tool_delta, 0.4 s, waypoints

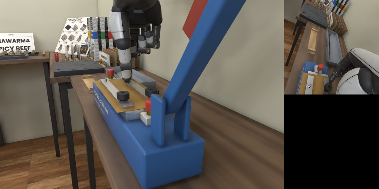R -35 103 506, 0 100 0, 4 0 100, 17, tips 21 39 177, 22 94 178, 9 62 105, -14 58 93, -30 56 85. Base. Camera 205, 0 31 95, 100 0 0

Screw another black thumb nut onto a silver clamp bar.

R500500500500501500492t500506500i500495500m500500499r500500499l500500500 B500500500
